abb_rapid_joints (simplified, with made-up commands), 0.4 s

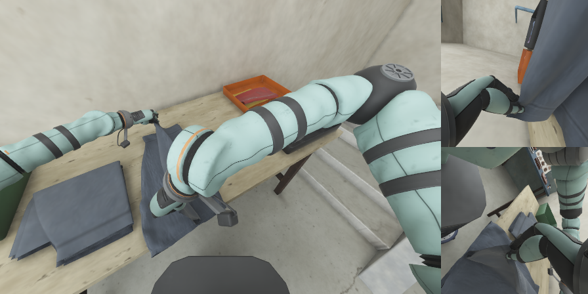R joints 107 31 -74 126 100 -68 26, 281 97 975, 28 -5 -96, -35 92 -15, 0, tips 11 34 105, 17 44 105, 5 42 107. L joints 59 70 -57 85 123 -16 -67, 661 279 903, 63 -7 -78, -41 82 -40, 0, tips 13 -32 106, 19 -43 106, 3 -40 107. Torso joints 199. Base. Head 0 40. Camera 170 1 1317, 64 0 -77, 0 -100 0
T_ROB_R: MoveAbsJ [107.4,30.6,-74.3,126.3,99.7,-68.0,26.0], v10, fine, tool0;
T_ROB_R: g_MoveTo 0.0;
T_ROB_R: Set_thumb [11.2,33.9,105.1];
T_ROB_R: Set_index [16.5,43.5,105.5];
T_ROB_R: Set_middle [5.3,42.4,107.4];
T_ROB_L: MoveAbsJ [59.3,70.2,-56.9,85.4,122.6,-16.5,-66.8], v10, fine, tool0;
T_ROB_L: g_MoveTo 0.0;
T_ROB_L: Set_thumb [12.8,-31.7,106.2];
T_ROB_L: Set_index [19.1,-42.6,105.6];
T_ROB_L: Set_middle [3.1,-40.5,106.7];
Set_torso [198.8];
Set_base [0.0,0.0,0.0];
Set_head [0.0,40.0];

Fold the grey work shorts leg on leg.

T_ROB_R: MoveAbsJ [106.8,24.6,-78.3,124.3,93.5,-68.5,30.8], v100, fine, tool0;
T_ROB_R: g_MoveTo 0.5;
T_ROB_R: Set_thumb [15.3,59.1,93.6];
T_ROB_R: Set_index [15.8,28.2,98.6];
T_ROB_R: Set_middle [4.5,30.8,100.7];
T_ROB_L: MoveAbsJ [51.8,68.0,-48.4,83.8,127.1,-19.9,-74.5], v100, fine, tool0;
T_ROB_L: Set_thumb [13.6,-48.2,100.3];
T_ROB_L: Set_index [17.1,-33.3,101.9];
T_ROB_L: Set_middle [3.8,-33.7,103.1];
